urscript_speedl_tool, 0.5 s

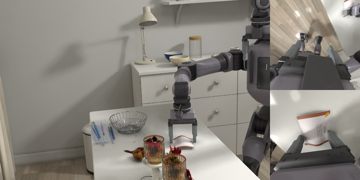R 160 559 1281, 0 100 -2, -100 0 7, 83. L 460 244 1286, 0 100 0, -81 0 59, 94. Camera 572, -2 26 97, 100 6 0

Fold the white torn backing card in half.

speedl(in_tool([0.000, 0.000, -0.018, 0.00, 0.00, 0.00]), a=5) # right
rq_move(57) # right
speedl(in_tool([0.000, 0.000, 0.000, 0.00, 0.00, 0.00]), a=5) # left
rq_move(0) # left
